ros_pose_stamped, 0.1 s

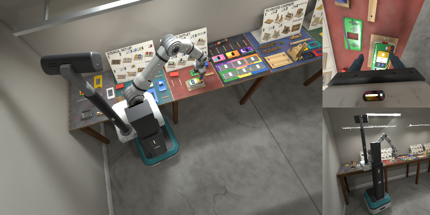R 157 -572 82, 0 0 -100, -99 -11 0, 76. Base. Camera -535 -37 1226, 43 -10 -90, -40 -91 -9
pose: {position: {x: 0.1572, y: -0.5722, z: 0.0825}, orientation: {x: 0.744, y: -0.668, z: 0.002, w: 0.002}}
gripper: {position: 0.0759}
base: {forward: 0.0000, left: 0.0000, turn_left: 0.000}

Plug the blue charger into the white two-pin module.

pose: {position: {x: 0.1883, y: -0.6177, z: 0.0878}, orientation: {x: 0.874, y: -0.486, z: 0.000, w: 0.001}}
gripper: {position: 0.0474}
base: {forward: 0.0002, left: 0.0000, turn_left: 0.000}
